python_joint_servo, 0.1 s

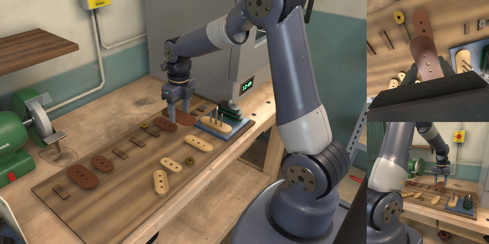R joints 7 33 86 0 61 -8, 511 -56 983, 1 0 -100, 1 -100 0, 55. Torso joints 516. Base. Camera -35 562 1536, 53 -62 -58, -76 -65 0
arm.servo_j([0.127, 0.569, 1.498, 0.006, 1.068, -0.136])
arm.gripper.move(0.055)
torso.move(0.516)
base.move(0.000, 0.000, 0.000)

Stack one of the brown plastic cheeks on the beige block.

arm.servo_j([0.227, 0.496, 1.546, 0.001, 1.096, -0.233])
arm.gripper.move(0.046)
